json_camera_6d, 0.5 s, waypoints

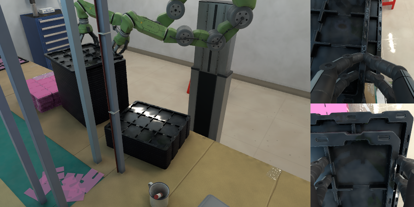R -457 -391 1550, 1 85 52, 73 -37 58, 115, tips 18 -66 148, 18 65 148, -18 65 147, -18 -65 148. L -240 -324 1415, -42 50 76, 67 -39 62, 0, tips 18 8 146, 18 -6 146, -18 -13 146, -18 13 147. Camera 909, -1 -85 -53
{"right": {"position": [-0.457, -0.391, 1.550], "rotation": [-0.686, -0.374, 0.623, 0.727, -0.367, 0.580], "gripper": 0.115, "thumb": [0.018, -0.066, 0.148], "index": [0.018, 0.065, 0.148], "middle": [-0.018, 0.065, 0.147], "ring": [-0.018, -0.065, 0.148]}, "left": {"position": [-0.240, -0.324, 1.415], "rotation": [-0.610, -0.773, 0.172, 0.674, -0.393, 0.625], "gripper": 0.000, "thumb": [0.018, 0.008, 0.146], "index": [0.018, -0.006, 0.146], "middle": [-0.018, -0.013, 0.146], "ring": [-0.018, 0.013, 0.147]}}

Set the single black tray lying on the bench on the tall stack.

{"right": {"position": [-0.455, -0.397, 1.576], "rotation": [-0.687, -0.372, 0.625, 0.727, -0.363, 0.583], "gripper": 0.100, "thumb": [0.018, -0.030, 0.149], "index": [0.018, 0.011, 0.145], "middle": [-0.018, 0.010, 0.145], "ring": [-0.018, -0.011, 0.145]}, "left": {"position": [-0.238, -0.330, 1.442], "rotation": [-0.608, -0.775, 0.170, 0.674, -0.391, 0.627], "gripper": 0.000, "thumb": [0.018, 0.006, 0.145], "index": [0.018, -0.002, 0.144], "middle": [-0.018, -0.007, 0.144], "ring": [-0.018, 0.007, 0.145]}}
